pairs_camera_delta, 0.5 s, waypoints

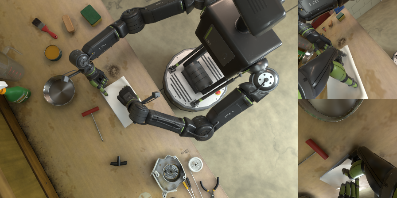R -209 -29 1062, 58 74 33, -27 -20 94, 8, tips 15 28 124, 16 59 123, 7 43 72, -10 41 64, -21 39 59. L -83 -16 1072, 4 10 99, 61 78 -11, 70, tips 15 12 123, 15 -102 125, 6 -44 75, -10 -40 66, -21 -39 60. Camera 1072, 0 -13 -99

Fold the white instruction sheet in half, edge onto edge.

R: position x=-33 y=-45 z=-32 rotation rx=-0.4 ry=-0.3 rz=+0.2 grip=+10 thumb thumb_x=+0 thumb_y=-2 thumb_z=+0 index index_x=-2 index_y=+14 index_z=+3 middle middle_x=+0 middle_y=+1 middle_z=+2 ring ring_x=+0 ring_y=-1 ring_z=+2 little little_x=+0 little_y=+0 little_z=+1 | L: position x=-1 y=+1 z=+4 rotation rx=-0.4 ry=+0.5 rz=-0.1 grip=+3 thumb thumb_x=+1 thumb_y=+0 thumb_z=+0 index index_x=+0 index_y=-6 index_z=-2 middle middle_x=+0 middle_y=+0 middle_z=+0 ring ring_x=+0 ring_y=+0 ring_z=+0 little little_x=+0 little_y=+0 little_z=+0
